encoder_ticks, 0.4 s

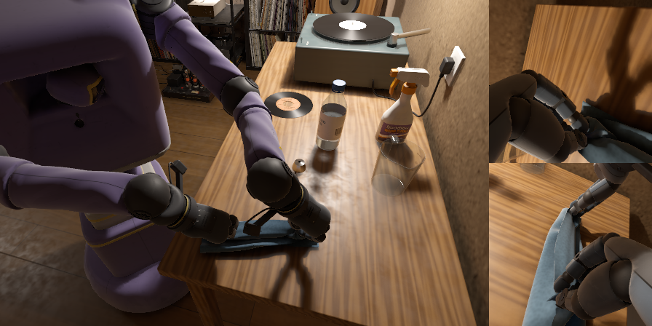R joints 81 -15 -85 43 -100 49 -162, 547 195 49, -31 18 -93, 72 69 -11, 0, tips 17 33 106, 26 43 107, 7 44 107. L joints 68 23 -47 61 16 -101 42, 637 345 49, -42 24 -88, -79 -57 22, 0, tips 17 -28 105, 26 -39 106, 7 -39 106. Torso joints 255. Camera 883 89 566, -65 33 -69, 48 87 -4
2969,1875,1086,2535,916,2603,201,0,17,33,106,26,43,107,7,44,107,2819,2304,1518,2738,2228,899,2529,0,17,-28,105,26,-39,106,7,-39,106,255

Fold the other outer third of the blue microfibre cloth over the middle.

2966,1868,1091,2501,925,2604,191,0,20,63,90,26,24,94,7,32,101,2832,2283,1511,2689,2229,927,2505,0,21,-57,92,26,-21,94,7,-29,101,255
